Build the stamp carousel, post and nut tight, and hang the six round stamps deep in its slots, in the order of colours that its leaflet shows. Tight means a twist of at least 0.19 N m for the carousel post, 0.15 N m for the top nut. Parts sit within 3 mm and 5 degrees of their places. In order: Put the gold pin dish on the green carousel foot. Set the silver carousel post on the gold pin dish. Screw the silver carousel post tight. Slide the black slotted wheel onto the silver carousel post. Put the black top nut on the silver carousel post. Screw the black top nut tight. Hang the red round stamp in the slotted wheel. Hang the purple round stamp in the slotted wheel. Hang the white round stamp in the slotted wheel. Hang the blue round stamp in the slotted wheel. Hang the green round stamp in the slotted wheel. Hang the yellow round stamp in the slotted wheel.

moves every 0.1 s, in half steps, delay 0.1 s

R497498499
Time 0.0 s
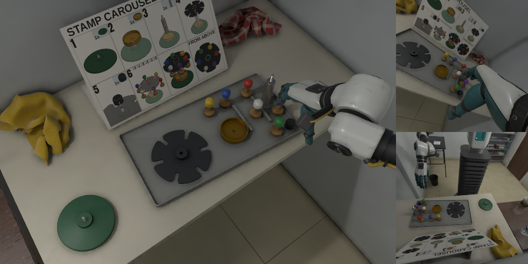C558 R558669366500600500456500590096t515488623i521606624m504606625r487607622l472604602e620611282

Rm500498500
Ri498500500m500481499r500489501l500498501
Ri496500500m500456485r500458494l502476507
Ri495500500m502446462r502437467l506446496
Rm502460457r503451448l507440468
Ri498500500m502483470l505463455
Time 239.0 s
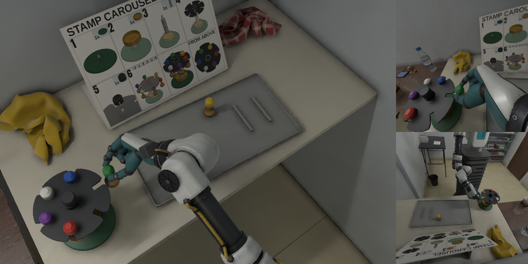C558 R455681341431564467456500590010t517529624i516564625m507545562r490543556l478542551e540673269

hold
R490496482
R482494466
R471498461
R469502468
R464502486502496499500
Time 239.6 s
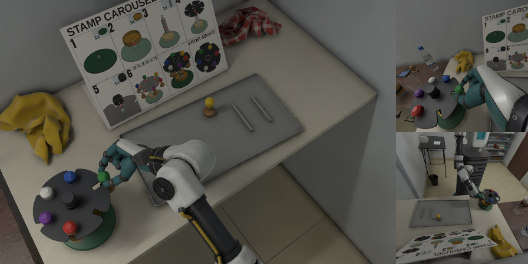C558 R452681336431564467457500590010t517529624i516564625m507545562r490543556l478542551e537674264

R460498501502490499500
R457496515500486500500
R456496520500484500500
R454498517500484500500
R450498508500486500500
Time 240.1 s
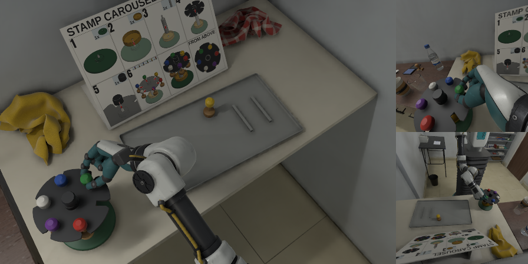C558 R442682337434564461449500586010t517529624i516564625m507545562r490543556l478542551e528671268

R458500499500488500500
R473502496500492500500
R488504496
Rt500515495
hold
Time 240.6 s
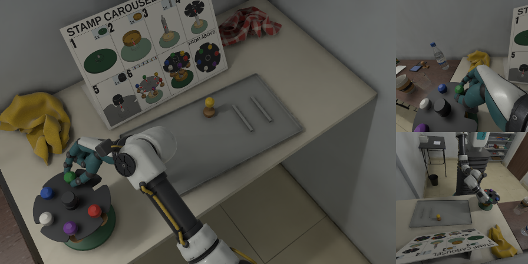C558 R434683338438564455441500581010t517529624i516564625m507545562r490543556l478542551e521667273

hold
hold
hold
hold
R502498496
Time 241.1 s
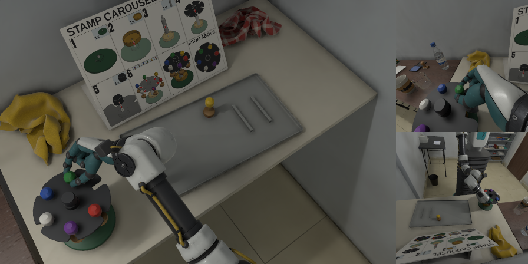C558 R434683338438564455442500581010t516529624i516564625m507545562r490543556l478542551e521667273

hold
hold
hold
Rt500508498i500492498
R499498498t500499500i500499500
Rt500498500i500502500
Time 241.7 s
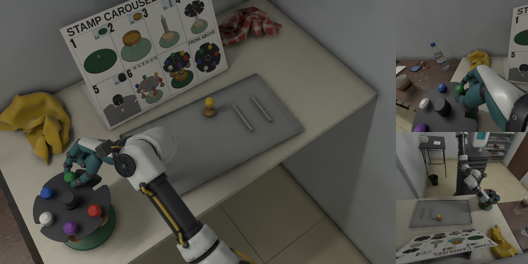C558 R434683338438564455442500581010t516530624i516565625m507545562r490543556l478542551e521667273

Rt500496500i501504500
Rt499489500i500511500m500499503r500499502l500499501
Rt498487500i499512500m500499506r500500504l501497503
Rt497487500i499508500r500499504l501498505
Rt497490500i499502500m500500506
